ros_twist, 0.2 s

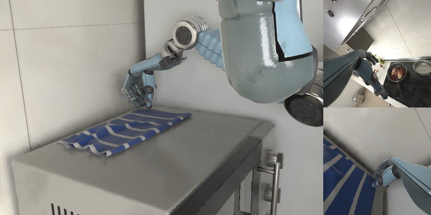R 350 -798 1301, -11 -9 -99, 65 -76 -1, 15, tips 16 73 127, 25 104 128, 6 104 127, -11 105 122, -27 108 106. L 514 -19 1519, 0 0 -100, -100 0 0, 108, tips 16 -23 126, 25 -155 127, 7 -155 127, -11 -156 122, -28 -156 103. Camera 485 45 1523, -21 -94 -27, -98 22 -2

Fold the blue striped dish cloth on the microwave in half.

right_twist: {linear: {x: 0.010, y: -0.011, z: -0.018}, angular: {x: 0.18, y: 0.18, z: 0.00}}
right_gripper: {position: 0.014}
right_thumb: {thumb_x: 0.001, thumb_y: 0.006, thumb_z: -0.004}
right_index: {index_x: 0.000, index_y: 0.000, index_z: 0.000}
right_middle: {middle_x: 0.000, middle_y: 0.000, middle_z: 0.000}
right_ring: {ring_x: 0.000, ring_y: 0.000, ring_z: 0.000}
right_little: {little_x: 0.000, little_y: 0.000, little_z: 0.000}
left_twist: {linear: {x: 0.000, y: 0.000, z: 0.000}, angular: {x: 0.00, y: 0.00, z: 0.00}}
left_gripper: {position: 0.108}
left_thumb: {thumb_x: 0.000, thumb_y: 0.000, thumb_z: 0.000}
left_index: {index_x: 0.000, index_y: 0.000, index_z: 0.000}
left_middle: {middle_x: 0.000, middle_y: 0.000, middle_z: 0.000}
left_ring: {ring_x: 0.000, ring_y: 0.000, ring_z: 0.000}
left_little: {little_x: 0.000, little_y: 0.000, little_z: 0.000}
